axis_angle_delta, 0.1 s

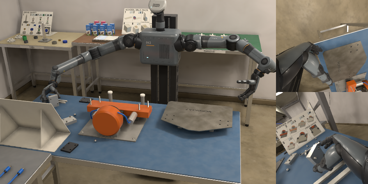R 590 -625 51, 59 69 -42, 76 -65 0, 77, tips 17 0 124, 28 94 125, 6 94 125, -13 40 67. L 436 580 160, 41 -88 -26, 11 -24 97, 96, tips 17 13 122, 29 -106 123, 6 -107 125, -18 -107 121. Base. Camera 2335 511 990, -87 -26 -41, -28 96 -3

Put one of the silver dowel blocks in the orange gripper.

right position: 0.8 0.9 -0.4; rotation: -0.11 -0.68 -0.72 0.8; gripper: 7.5; thumb: -0.1 0.0 0.0; index: 0.0 -0.1 0.0; middle: 0.0 0.0 0.0; ring: 0.0 0.0 -0.1
left position: 0.0 0.0 0.0; thumb: 0.0 0.0 0.0; index: 0.0 0.0 0.0; middle: 0.0 0.0 0.0; ring: 0.0 0.0 0.0
base: 0.0 0.0 0.0
